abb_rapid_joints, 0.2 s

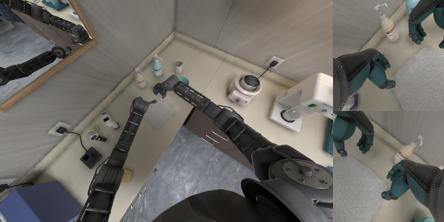R joints 36 22 -40 69 42 -56 -7, 636 -158 959, -7 -3 -100, 86 51 -8, 45, tips 15 17 124, 21 77 125, 4 77 125, -12 78 122. L joints 34 0 -47 68 -2 -71 55, 597 -11 956, -7 -3 -100, -99 -14 7, 45, tips 15 -17 124, 21 -77 125, 4 -77 125, -12 -77 122. Torso joints 557. Base. Camera 213 -24 1697, 35 -16 -92, -41 -91 0
T_ROB_R: MoveAbsJ [36.4,21.6,-40.0,68.5,41.8,-56.1,-6.7], vmax, fine, tool0;
T_ROB_R: g_MoveTo 45.3;
T_ROB_R: Set_thumb [14.9,16.5,124.5];
T_ROB_R: Set_index [21.0,76.6,125.2];
T_ROB_R: Set_middle [4.1,77.0,124.8];
T_ROB_R: Set_ring [-12.4,77.8,121.7];
T_ROB_L: MoveAbsJ [33.6,-0.4,-46.6,67.8,-2.2,-71.1,54.9], vmax, fine, tool0;
T_ROB_L: g_MoveTo 44.9;
T_ROB_L: Set_thumb [15.1,-17.0,124.2];
T_ROB_L: Set_index [21.0,-76.7,125.3];
T_ROB_L: Set_middle [4.1,-77.1,124.8];
T_ROB_L: Set_ring [-12.4,-77.4,121.7];
Set_torso [556.8];
Set_base [0.0,0.0,0.0];

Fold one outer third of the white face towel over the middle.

T_ROB_R: MoveAbsJ [38.9,17.3,-41.1,60.2,42.7,-52.9,-10.6], vmax, fine, tool0;
T_ROB_R: g_MoveTo 45.4;
T_ROB_R: Set_thumb [14.5,16.5,123.7];
T_ROB_R: Set_index [21.0,77.1,125.2];
T_ROB_R: Set_middle [4.1,77.2,124.9];
T_ROB_R: Set_ring [-12.5,77.6,121.7];
T_ROB_L: MoveAbsJ [34.0,-1.0,-46.5,64.4,-2.4,-68.5,55.1], vmax, fine, tool0;
T_ROB_L: g_MoveTo 45.1;
T_ROB_L: Set_thumb [14.7,-16.8,123.7];
T_ROB_L: Set_index [21.0,-76.9,125.7];
T_ROB_L: Set_middle [4.0,-76.5,124.8];
T_ROB_L: Set_ring [-12.5,-77.2,121.6];
